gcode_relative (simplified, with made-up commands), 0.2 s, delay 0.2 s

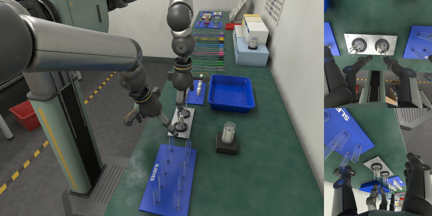R 398 -133 104, 17 33 -93, -89 46 0, 126, tips 0 -75 145, 23 74 147, 0 74 147, -23 74 147. L 464 -20 118, 0 2 -100, -4 -100 -2, 25, tips 0 22 145, 23 -103 129, 0 -20 147, -23 -102 129. Base. Camera 560 -671 568, -21 79 -58, 97 24 -3

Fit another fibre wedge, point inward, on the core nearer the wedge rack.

T2 G91 G1 X1.6 Y6.3 Z0.2 A0.1 B0.1 C0.5 S25.0
T2 M100 (middle) 0.0 -1.2 0.0
